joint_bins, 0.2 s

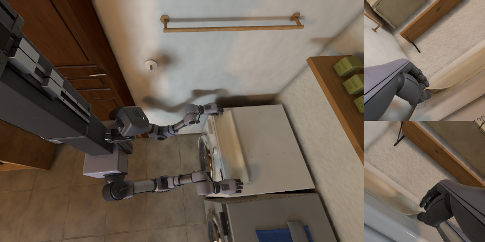R joints 42 -4 98 -4 -55 0, 728 -251 876, 74 -1 -67, 67 -1 74, 13, tips 15 33 124, 22 60 125, 5 61 125, -12 60 122, -31 61 109. L joints 41 -10 100 -8 -56 -3, 719 214 878, 74 -1 -67, -67 1 -74, 9, tips 15 -35 124, 21 -59 125, 5 -59 125, -12 -59 122, -31 -60 109. Torso joints 203. Base. Camera 349 -278 1896, 8 41 -91, 99 -11 4

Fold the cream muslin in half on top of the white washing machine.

125 127 138 128 119 127 44 128 126 128 128 130 128 128 129 128 128 130 128 128 130 128 125 127 137 128 120 126 33 128 131 128 128 126 128 128 126 128 128 127 128 128 126 128 128 128 128 128
